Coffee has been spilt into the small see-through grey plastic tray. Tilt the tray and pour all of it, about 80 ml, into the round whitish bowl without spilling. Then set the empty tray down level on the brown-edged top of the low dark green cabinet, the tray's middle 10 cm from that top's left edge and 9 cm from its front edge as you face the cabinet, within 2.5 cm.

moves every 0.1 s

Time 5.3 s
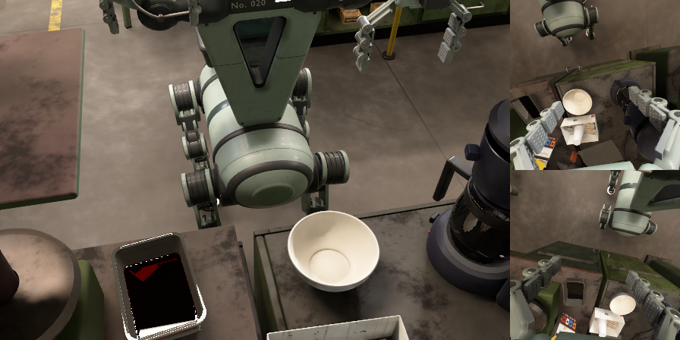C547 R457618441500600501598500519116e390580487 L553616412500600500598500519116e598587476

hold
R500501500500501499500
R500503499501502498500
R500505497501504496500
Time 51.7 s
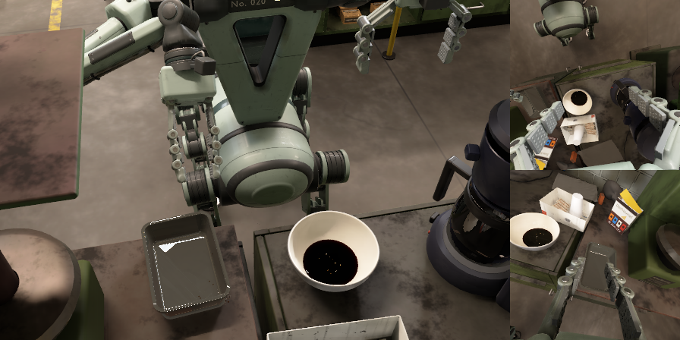C547 R476652393512563424404487474040e393652438 L554616412500600500598500519116e599587476

hold
hold
hold
hold
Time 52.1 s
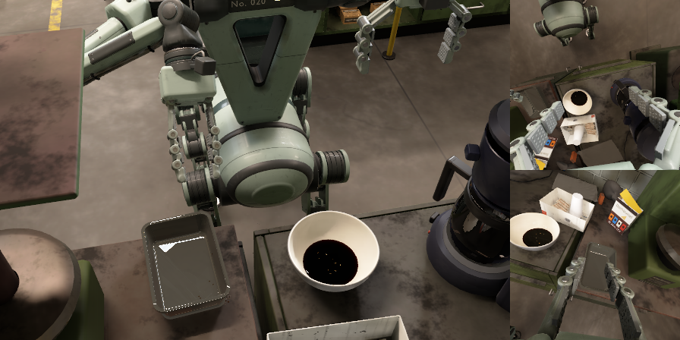C547 R476652393512563424404487474040e393652438 L554616412500600500598500519116e599587476

done
